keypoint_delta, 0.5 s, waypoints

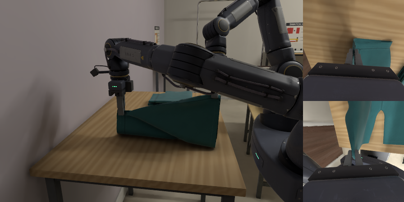R 199 206 715, -8 90 -44, 16 44 88, 9. L -114 282 792, 0 100 1, 17 -1 98, 5. Base. Camera 381, -1 30 96, 100 2 0

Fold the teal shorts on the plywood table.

R509489558496482478494484466 L504490523498500494500500504
